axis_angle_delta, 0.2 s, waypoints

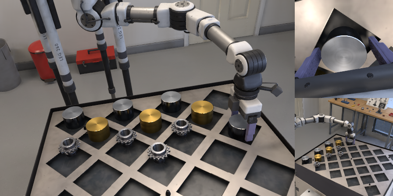R 887 178 41, 11 -5 -99, 90 -41 12, 95. Base. Camera 1230 -342 676, -66 37 -65, 55 83 -8

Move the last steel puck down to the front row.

position: 0.0 0.0 0.0; gripper: 5.5
base: 0.0 0.0 0.0
